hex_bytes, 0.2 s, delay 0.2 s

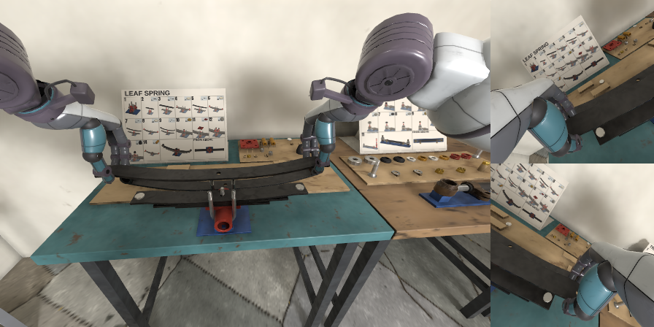R 171 234 411, 0 100 0, -8 0 100, 39, tips 21 26 153, 29 85 154, 5 86 154. L -301 233 371, 0 100 0, 8 0 -100, 39, tips 21 -26 153, 30 -85 154, 6 -85 154. Base. Head -4 31. Camera 404, 0 52 86, 100 0 0

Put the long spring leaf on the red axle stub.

7FD7ED822800800800CBA80080080080080080080080080081380B82C800800800CC7800800800800800800800800800800800800800800
